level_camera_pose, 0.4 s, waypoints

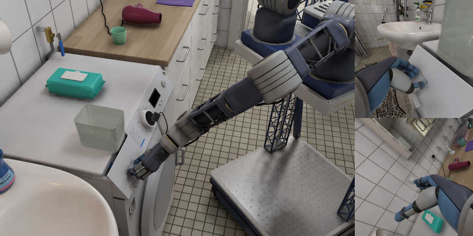R -77 337 1093, -96 -11 -25, -27 20 94, 81, tips 13 -10 103, 18 89 104, 3 89 105, -11 90 102. L -128 835 760, -71 68 20, 27 0 96, 24, tips 13 -21 104, 18 -58 106, 3 -57 105, -10 -58 102. Camera 1635, 0 64 77, 100 -1 0
R481584523404489475473520594081t500500500i500500500m500500500r500500500 L468709440429568520527500596024t500500500i500500500m500500500r500500500

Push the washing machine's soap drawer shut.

L464708441429568520527500596024
